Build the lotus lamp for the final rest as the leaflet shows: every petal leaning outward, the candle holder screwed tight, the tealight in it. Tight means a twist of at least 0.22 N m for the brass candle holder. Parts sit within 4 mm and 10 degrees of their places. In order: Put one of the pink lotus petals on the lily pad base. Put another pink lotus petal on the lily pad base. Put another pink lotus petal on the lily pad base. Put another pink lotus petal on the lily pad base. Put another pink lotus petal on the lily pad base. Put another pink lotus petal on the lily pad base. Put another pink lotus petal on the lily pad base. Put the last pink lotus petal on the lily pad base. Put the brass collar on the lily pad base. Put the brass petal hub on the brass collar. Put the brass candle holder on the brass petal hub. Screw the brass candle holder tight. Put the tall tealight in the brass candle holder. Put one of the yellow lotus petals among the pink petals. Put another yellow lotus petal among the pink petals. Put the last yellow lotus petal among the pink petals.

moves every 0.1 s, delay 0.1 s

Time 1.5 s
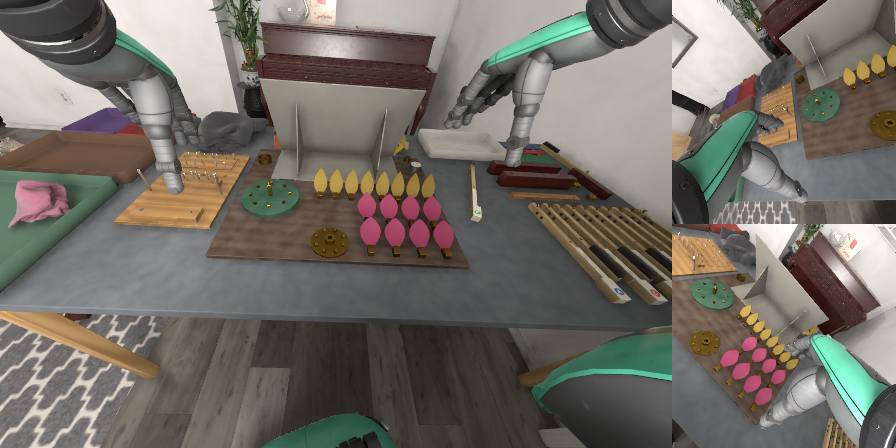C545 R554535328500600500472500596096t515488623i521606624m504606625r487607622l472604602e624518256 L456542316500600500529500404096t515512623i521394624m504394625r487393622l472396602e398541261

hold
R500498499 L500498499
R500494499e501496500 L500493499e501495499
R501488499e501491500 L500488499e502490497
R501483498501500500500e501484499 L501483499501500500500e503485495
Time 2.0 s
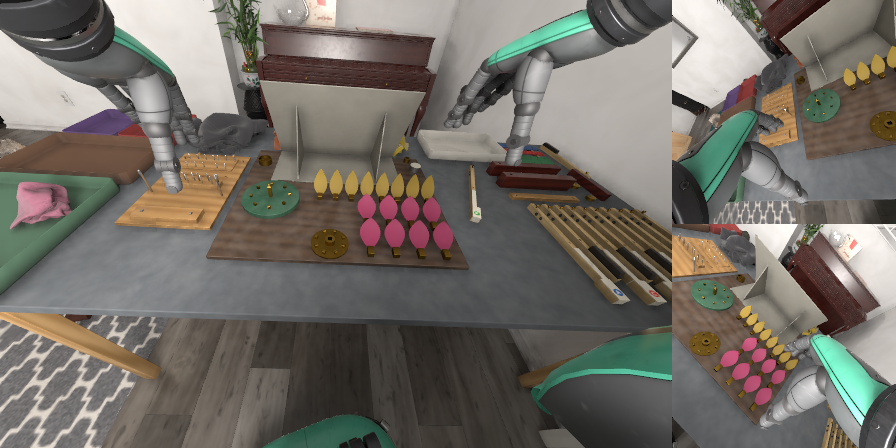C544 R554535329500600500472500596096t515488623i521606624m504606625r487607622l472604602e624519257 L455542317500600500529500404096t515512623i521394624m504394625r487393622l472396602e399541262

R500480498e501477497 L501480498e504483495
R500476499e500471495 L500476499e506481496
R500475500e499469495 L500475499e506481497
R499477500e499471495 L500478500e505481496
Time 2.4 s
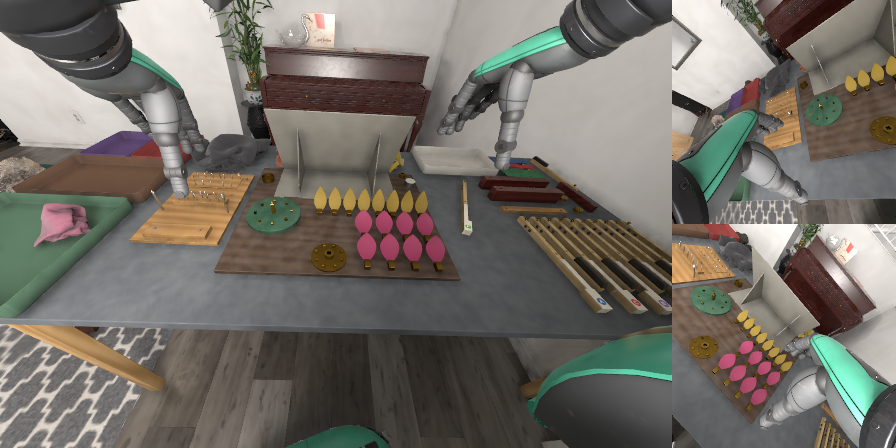C542 R553535333500600501471499596096t515488623i521606624m504606625r487607622l472604602e622520260 L454542321500600501529501404096t515512623i521394624m504394625r487393622l472396602e399544264

R500480500e500474495 L500480500e504482495
R500481500e500475495 L500481500e504481495
R500479500e500474495 L500480500e504481495
R500480500e500474496 L500481500e503482495
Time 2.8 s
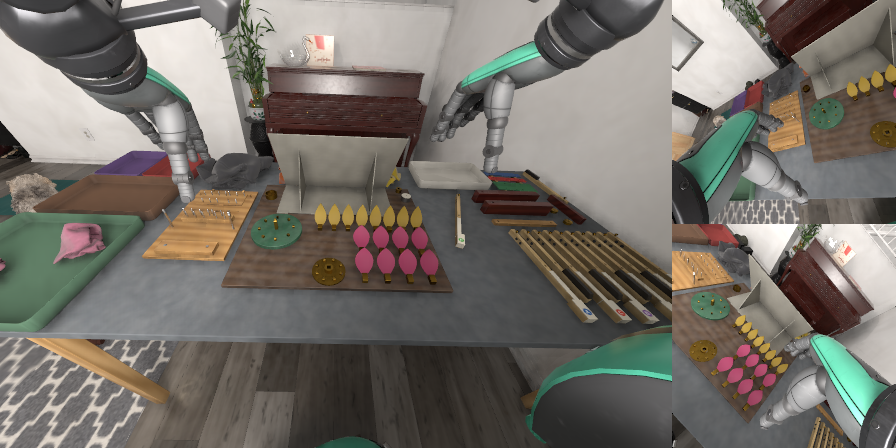C540 R551537337500600501471499596096t515488623i521606624m504606625r487607622l472604602e621517262 L453543325500600501529501404096t515512623i521394624m504394625r487393622l472396602e399546266

R500480500e500474496 L500480500e503481495
R500479500e500474496 L500479500e504480496
R500478500e499473496 L500478500e504480496
R500480501e499474497 L500480500e503481496
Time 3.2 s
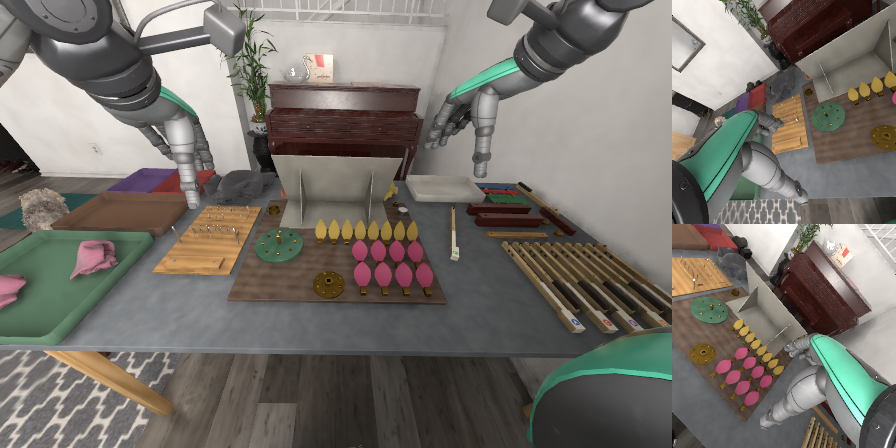C538 R550538342500600501471499596096t515488623i521606624m504606625r487607622l472604602e619514265 L451545329500600501529501404096t515512623i521394624m504394625r487393622l472396602e400547268

R500482501e500476497 L499482500e502482496
R499481500e500476497 L499481500e503482497
R499481500e500476498 L500480500e503481497
R500479500e499475498 L500479500e504480498
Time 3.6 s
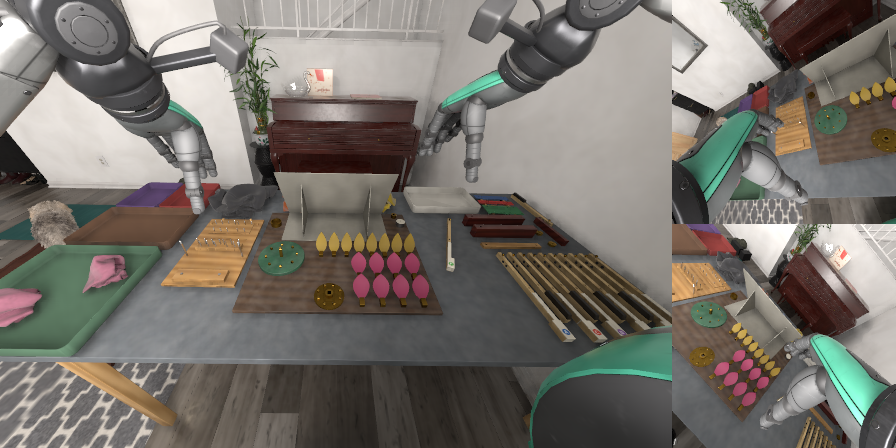C536 R549539345500600501471499596096t515488623i521606624m504606625r487607622l472604602e618513267 L450546332500600501529501404096t515512623i521394624m504394625r487393622l472396602e400549270

R500478500e499475498 L500479501e504481498
R500480500e499476498 L500480500e503481498
R500482501e500478499 L500482500e503482498
R500481501e500478499 L500481500e503483499
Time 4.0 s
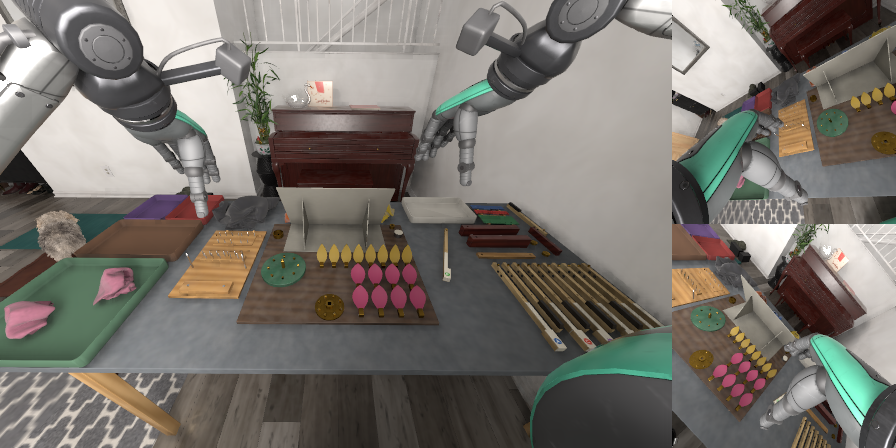C535 R548540347500600501471499596096t515488623i521606624m504606625r487607622l472604602e617512268 L449547335500600501529501404096t515512623i521394624m504394625r487393622l472396602e401550271

R500480500e500478499 L500481501e503482499
R500480500e500478500 L499482501499500500500e503483499
R500481500e500478500 L500482500e504484499
R500484500499500500500e501479501 L500483500e503485498
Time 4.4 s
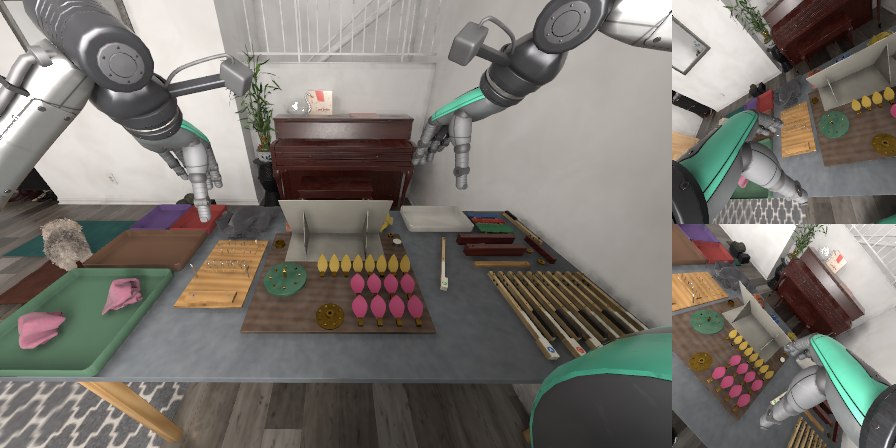C534 R547541349500600501471499596096t515488623i521606624m504606625r487607622l472604602e616514269 L449548337500600500529500404096t515512623i521394624m504394625r487393622l472396602e402553273

R500489500e501485501 L500488500e502490499
R499494500e500492501 L500494500e503497500
R499499500 L500499500e503503501
hold
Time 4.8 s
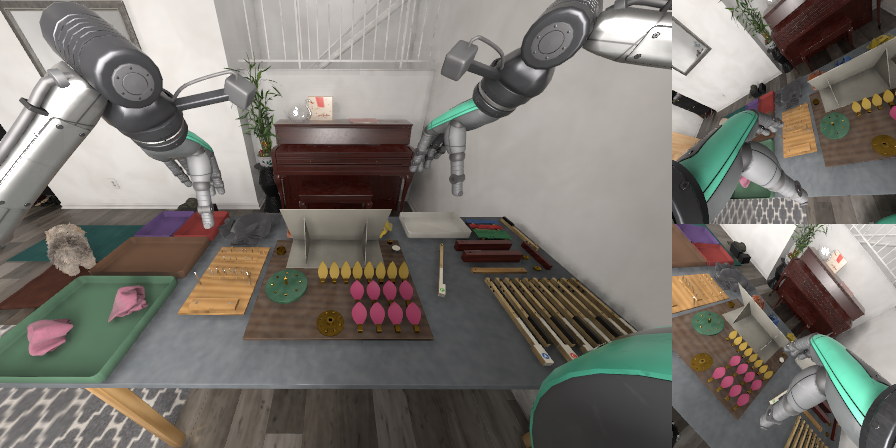C534 R547544350500600500471500596096t515488623i521606624m504606625r487607622l472604602e616513271 L449551337500600500529500404096t515512623i521394624m504394625r487393622l472396602e403556273

hold
hold
hold
B500500501
B500500506
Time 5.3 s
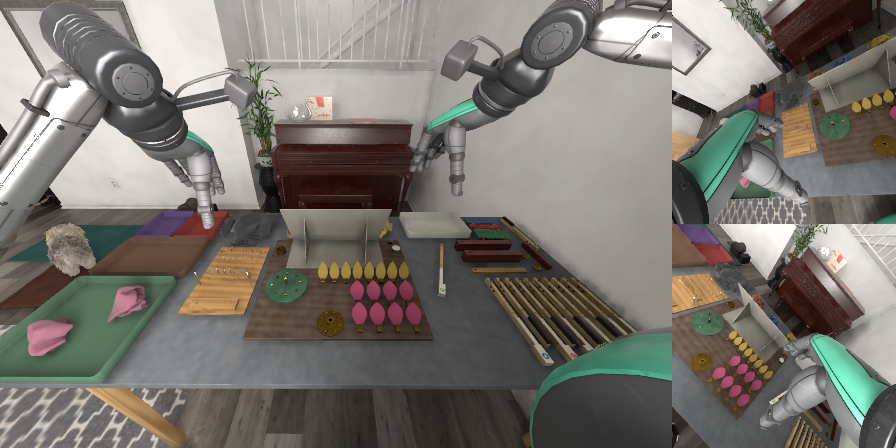C534 R547544350500600500471500596096t515488623i521606624m504606625r487607622l472604602e616513271 L449551337500600500529500404096t515512623i521394624m504394625r487393622l472396602e403556273

B500500515
B500500524
B500500533
B500500542
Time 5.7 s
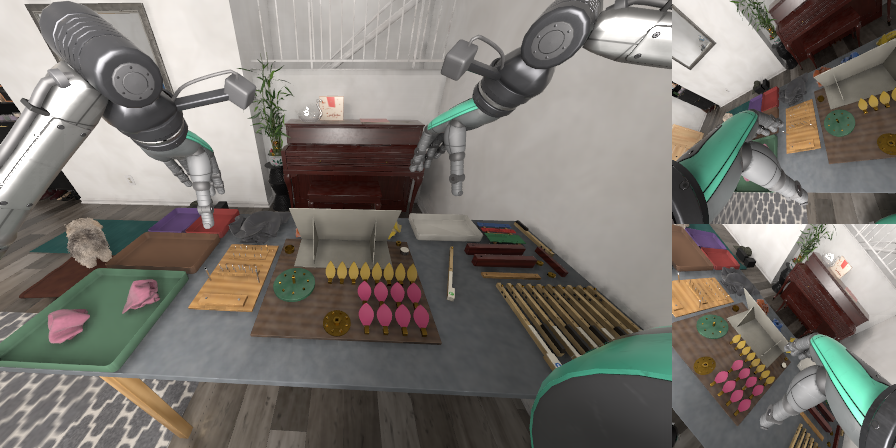C534 R547544350500600500471500596096t515488623i521606624m504606625r487607622l472604602e616513269 L448551337500600500529500404096t515512623i521394624m504394625r487393622l472396602e404556274

B500500551
B500500558
R500499500 B500500564
B500500569
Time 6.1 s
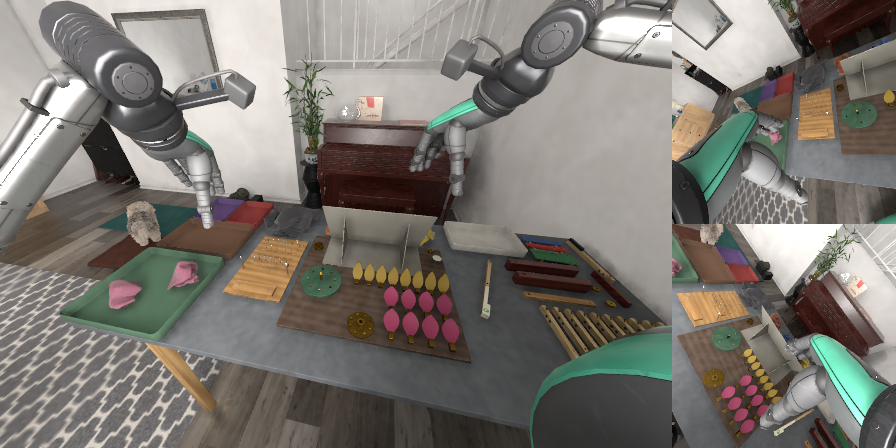C534 R547544350500600500471500596096t515488623i521606624m504606625r487607622l472604602e617513268 L448551337500600500529500404096t515512623i521394624m504394625r487393622l472396602e404556276

B500500574
B500500578
B500500580
B500500581
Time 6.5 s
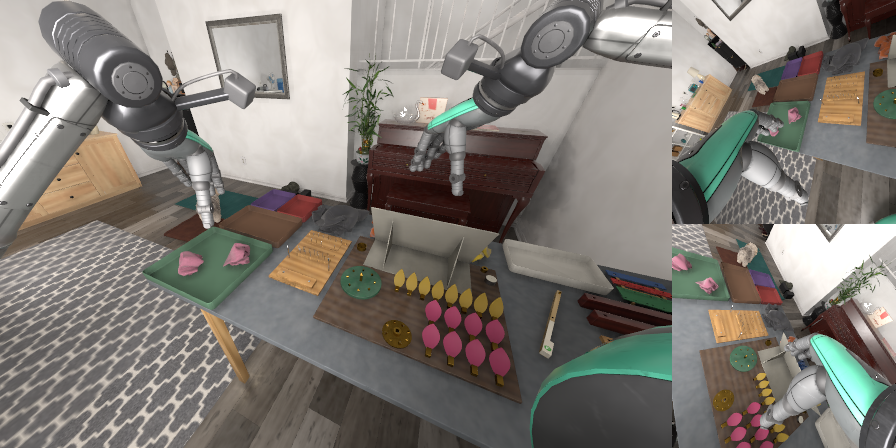C534 R547544350500600500471500596096t515488623i521606624m504606625r487607622l472604602e617513267 L448551337500600500529500404096t515512623i521394624m504394625r487393622l472396602e405556276

B500500581
B500500580
B500500578
B500500574
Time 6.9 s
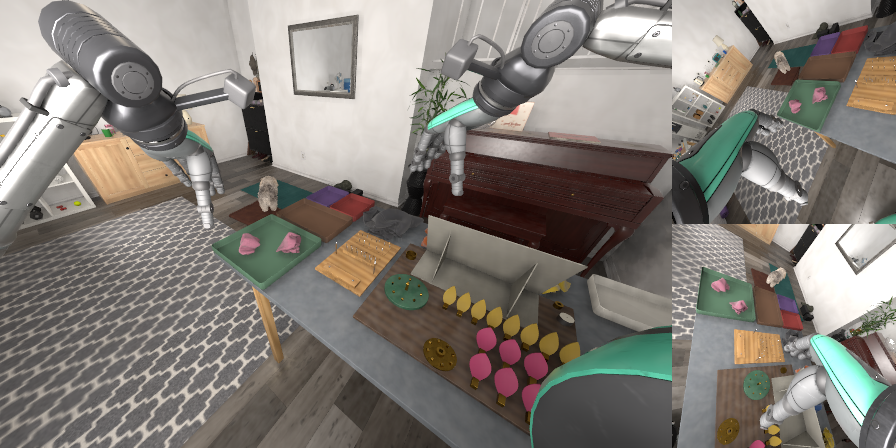C534 R547544350500600500471500596096t515488623i521606624m504606625r487607622l472604602e617513267 L449551337500600500529500404096t515512623i521394624m504394625r487393622l472396602e405556276

B500500570
B500500565
B500500558
B500500550
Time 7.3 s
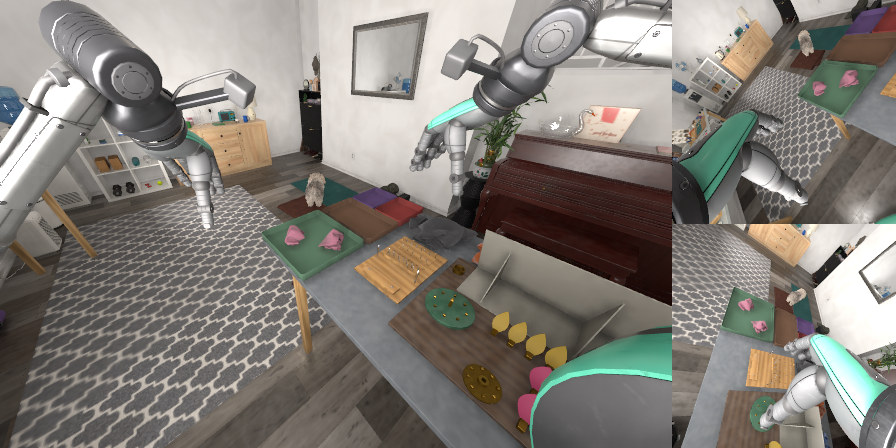C534 R547544350500600500471500596096t515488623i521606624m504606625r487607622l472604602e616513271 L449551337500600500529500404096t515512623i521394624m504394625r487393622l472396602e403556273

B500500543
B500500534
B500500525
B500500516
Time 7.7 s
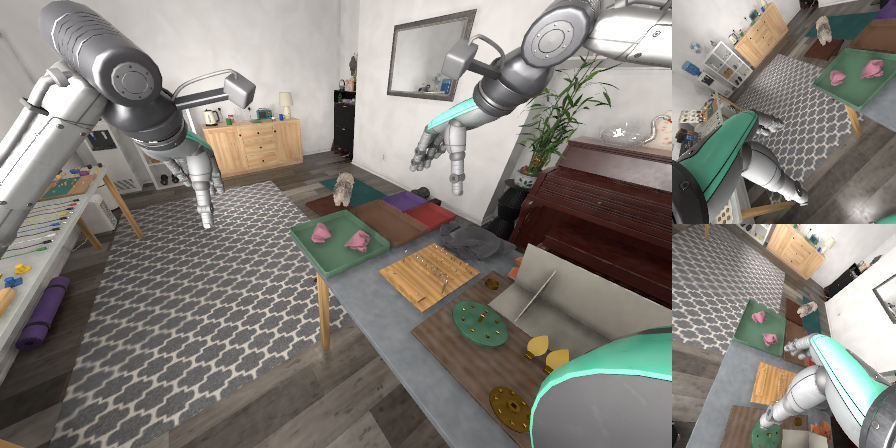C534 R547544350500600500471500596096t515488623i521606624m504606625r487607622l472604602e616513270 L449551337500600500529500404096t515512623i521394624m504394625r487393622l472396602e404556274

B501499507
B505493501
B513481499
B522469500
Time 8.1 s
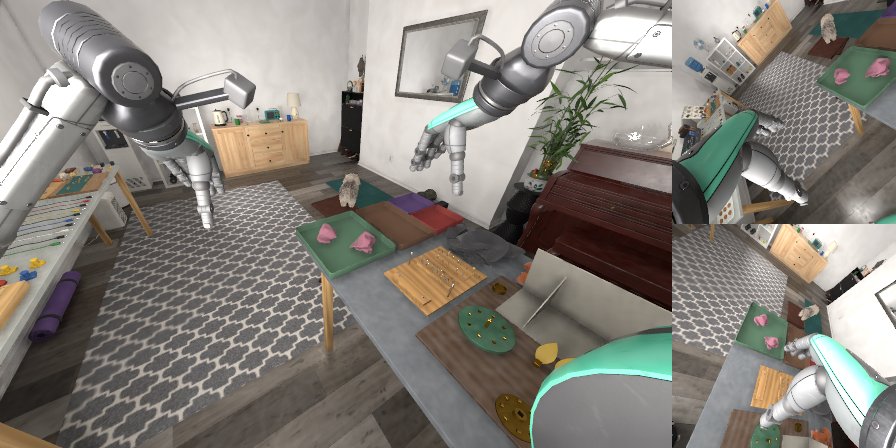C534 R547543350501600500471500596096t515488623i521606624m504606625r487607622l472604602e617513271 L449550338500600501529500404096t515512623i521394624m504394625r487393622l472396602e404556274

B528461500
B530458500
B527461500
B521470500
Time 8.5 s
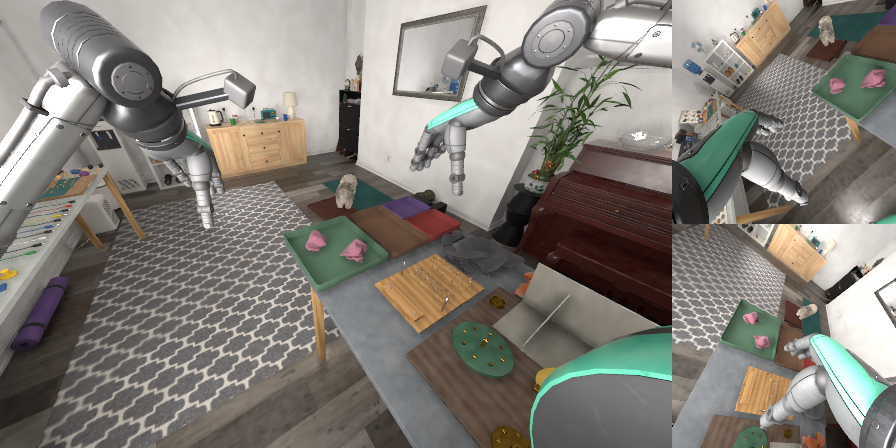C534 R547544350500600499471501596096t515488623i521606624m504606625r487607622l472604602e614513268 L448551337499600499529500404096t515512623i521394624m504394625r487393622l472396602e402555271

B512483500
hold
hold
hold
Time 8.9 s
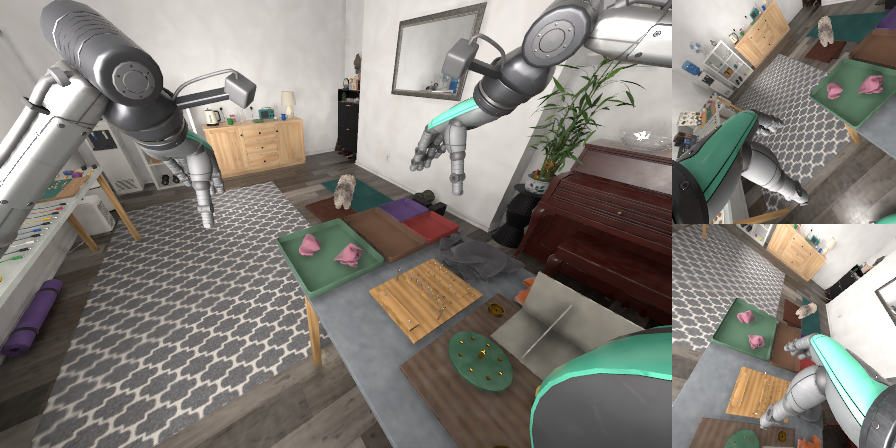C534 R547543350500600500471500596096t515488623i521606624m504606625r487607622l472604602e616513271 L449551337500600500529500404096t515512623i521394624m504394625r487393622l472396602e404556274

hold
hold
hold
hold
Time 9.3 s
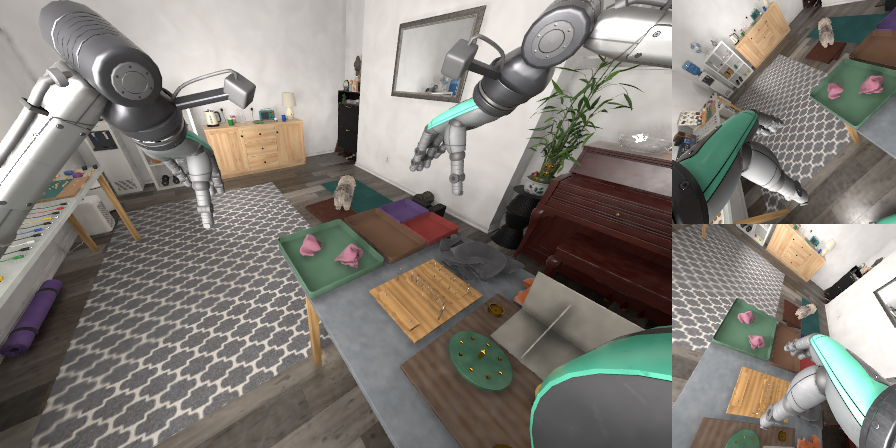C534 R547544350500600500471500596096t515488623i521606624m504606625r487607622l472604602e615513270 L448551337500600500529500404096t515512623i521394624m504394625r487393622l472396602e403556272

hold
hold
hold
R502501502499501500500
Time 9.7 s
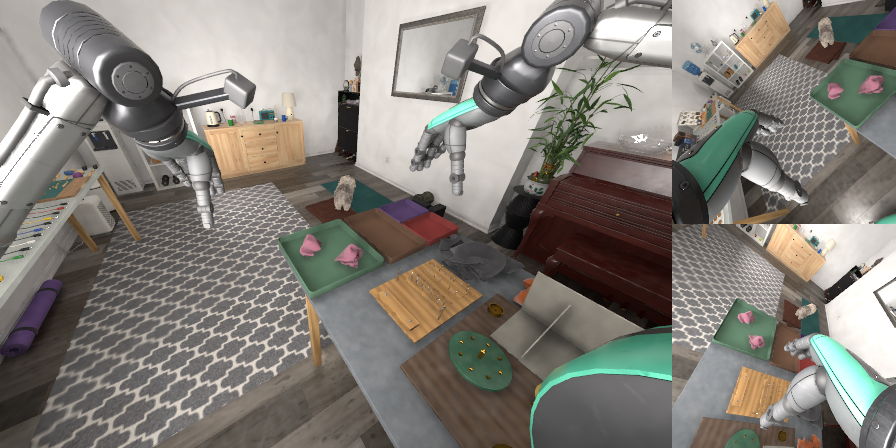C534 R547543350500600500471500596096t515488623i521606624m504606625r487607622l472604602e616513271 L449551337500600500529500404096t515512623i521394624m504394625r487393622l472396602e404556274

R507505504496504502500
R513512506491510505500
R521520508486518507500
R531528509480525509500e499501504
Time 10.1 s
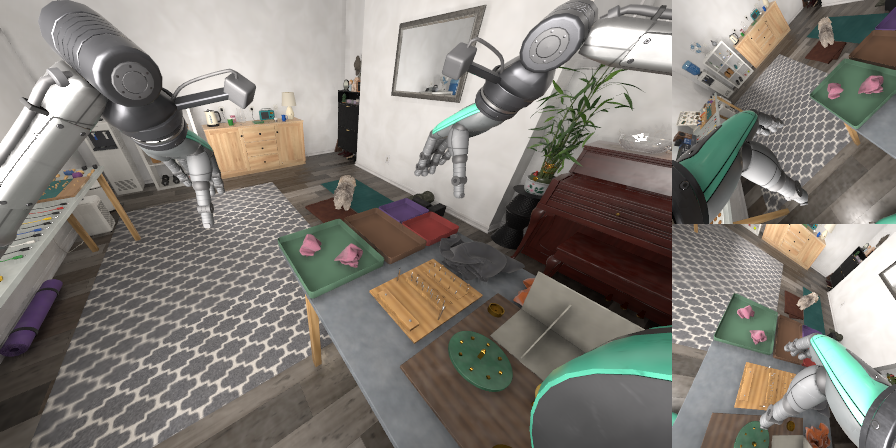C534 R552549352493599488486511598096t515488623i521606624m504606625r487607622l472604602e616514272 L449551337500600500529500404096t515512623i521394624m504394625r487393622l472396602e403556273

R540535510475532510500e499501504
R549542508471540510500e499502506
R558548504468547510500e499504506
R566549499467552508500e499504506
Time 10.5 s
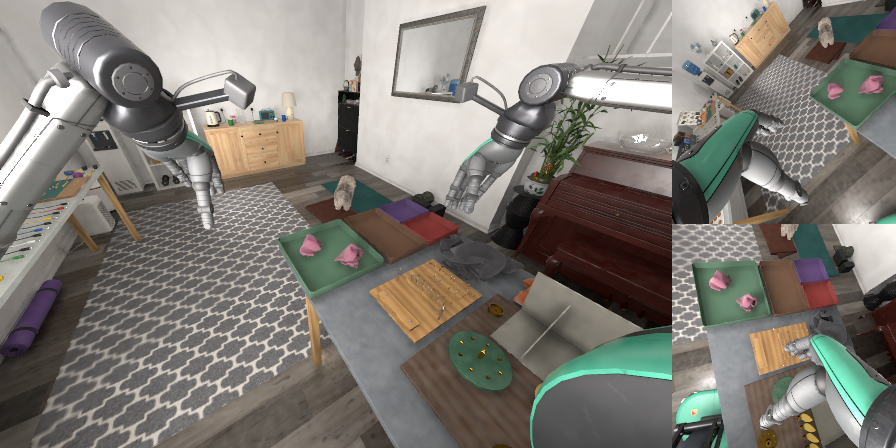C534 R572566354461583461534552578096t515488623i521606624m504606625r487607622l472604602e616516274 L449551337500600500529500404096t515512623i521394624m504394625r487393622l472396602e403556273

R572549491466556504500e499505507
R577546482465559501500e499504507
R580541474466560498500e499505506
R581534468467559494500e499505506
